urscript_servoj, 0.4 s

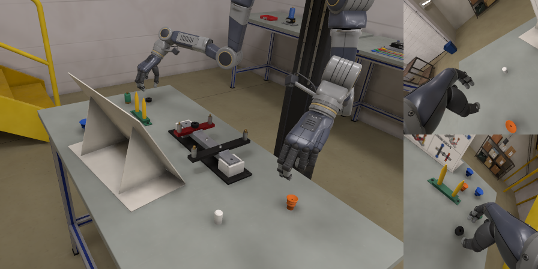R joints 53 13 8 80 32 -79 -68, 370 -485 75, 0 0 -100, 100 9 0, 47, tips 15 16 124, 23 77 125, 6 78 126, -10 40 66, -22 39 60. L joints 70 12 -36 109 18 -82 -15, 421 397 195, 0 0 -100, -97 -24 0, 44, tips 15 -17 124, 23 -76 126, 6 -76 125, -10 -40 66, -21 -39 59. Torso joints 770. Base. Camera 962 792 635, -50 -71 -50, -83 55 5
servoj([0.9223, 0.2336, 0.1417, 1.4022, 0.5616, -1.3726, -1.1930]) # right
rq_move(131) # right
set_thumb([0.015, 0.016, 0.124]) # right
set_index([0.023, 0.077, 0.125]) # right
set_middle([0.006, 0.078, 0.126]) # right
set_ring([-0.010, 0.040, 0.066]) # right
set_little([-0.022, 0.039, 0.060]) # right
servoj([1.2244, 0.2093, -0.6349, 1.8981, 0.3166, -1.4392, -0.2560]) # left
rq_move(138) # left
set_thumb([0.015, -0.017, 0.124]) # left
set_index([0.023, -0.076, 0.126]) # left
set_middle([0.006, -0.076, 0.125]) # left
set_ring([-0.010, -0.040, 0.066]) # left
set_little([-0.021, -0.039, 0.059]) # left
set_torso([0.770])
set_base([0.000, 0.000, 0.0000])

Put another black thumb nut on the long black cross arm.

servoj([0.9184, 0.2289, 0.1455, 1.2929, 0.5768, -1.2767, -1.2564]) # right
rq_move(130) # right
set_thumb([0.014, 0.015, 0.125]) # right
set_little([-0.021, 0.039, 0.059]) # right
rq_move(137) # left
set_thumb([0.015, -0.018, 0.124]) # left
set_index([0.024, -0.077, 0.126]) # left
set_middle([0.006, -0.077, 0.125]) # left
set_little([-0.021, -0.039, 0.058]) # left
